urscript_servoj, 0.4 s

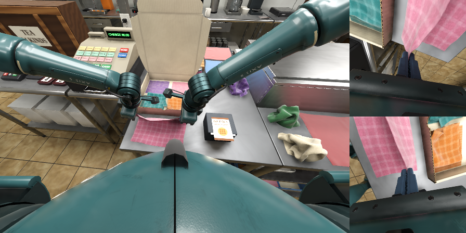R joints 121 15 -133 119 -96 39 16, 404 -32 100, 25 18 -95, 97 -10 23, 2. L joints 110 33 -126 117 -104 75 -8, 434 190 90, 25 28 -93, -97 9 -24, 2. Torso joints 435. Base. Head 0 52. Camera 105 1 496, 62 0 -79, 0 -100 0
servoj([2.1104, 0.2630, -2.3201, 2.0706, -1.6818, 0.6766, 0.2839]) # right
rq_move(251) # right
servoj([1.9112, 0.5726, -2.1978, 2.0470, -1.8210, 1.3105, -0.1400]) # left
rq_move(251) # left
set_torso([0.435])
set_base([0.000, 0.000, 0.0000])
set_head([0.0006, 0.9078])

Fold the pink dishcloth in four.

servoj([2.0050, 0.2814, -2.2616, 2.1978, -2.0312, 0.8398, 0.5786]) # right
rq_move(255) # right
servoj([1.8871, 0.5847, -2.2437, 2.1860, -2.0083, 1.3204, 0.0662]) # left
rq_move(255) # left
set_torso([0.434])
set_head([-0.0023, 0.9061])
